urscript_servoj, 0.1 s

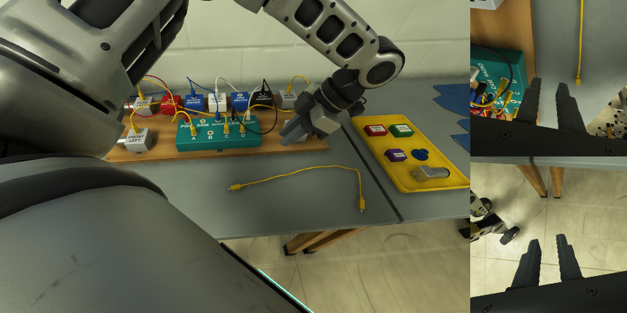R joints 87 93 -75 111 -75 87 143, 363 -395 201, 16 26 -95, 84 -54 0, 21. L joints 112 8 -126 85 119 -90 3, 418 114 130, -22 41 -88, -86 -51 -2, 21. Torso joints 445. Base. Head 35 53. Camera 100 42 450, 49 35 -80, 58 -82 0
servoj([1.5201, 1.6204, -1.3145, 1.9410, -1.3030, 1.5178, 2.4888]) # right
rq_move(206) # right
servoj([1.9632, 0.1427, -2.2072, 1.4860, 2.0742, -1.5693, 0.0559]) # left
rq_move(207) # left
set_torso([0.445])
set_base([0.000, 0.000, 0.0000])
set_head([0.6147, 0.9293])

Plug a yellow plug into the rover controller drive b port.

servoj([1.5181, 1.6213, -1.3168, 1.9415, -1.3041, 1.5138, 2.4873]) # right
servoj([1.9167, 0.1423, -2.2161, 1.4913, 2.1168, -1.6525, 0.1604]) # left
set_torso([0.446])
set_head([0.6134, 0.9294])
